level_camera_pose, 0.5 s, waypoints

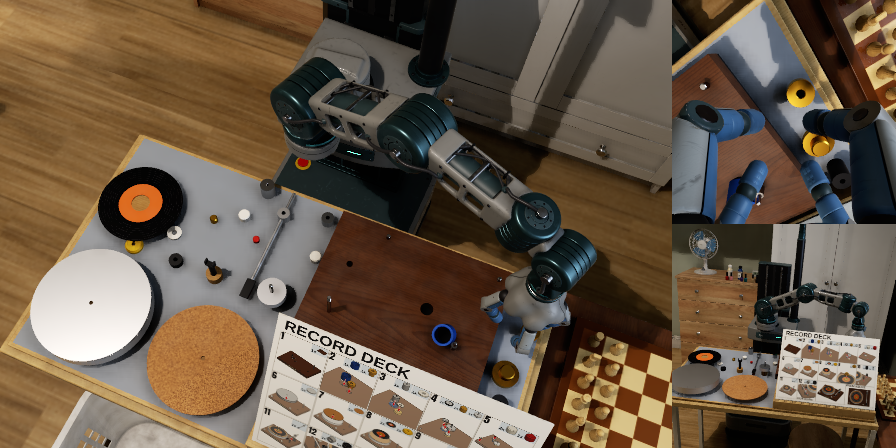R 343 1177 404, 0 100 -1, -18 -1 -98, 56, tips 0 -38 157, 37 0 157, 0 37 157, -37 0 157. Base. Camera 2053, 1 89 45, 100 -1 0
R586794351500600499482499402056t500500500i500500500m500500500r500500500 B500500500

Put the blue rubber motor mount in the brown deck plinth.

R556794348500600500466500406056r499500500
